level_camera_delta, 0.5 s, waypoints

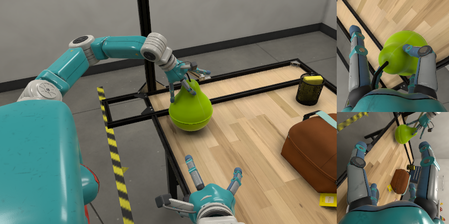R 55 506 369, 0 53 85, 88 -41 25, 126, tips 0 -73 123, 72 0 123, 0 72 123, -72 0 123. L 50 599 878, 54 83 15, 26 0 -97, 59, tips 0 36 122, 82 0 120, 0 -36 123, -82 0 120. Camera 780, -3 63 78, 100 5 0

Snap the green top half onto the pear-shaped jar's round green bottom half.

R499500500 L500506500500502500502t500502500i502500499m500498500r498500499
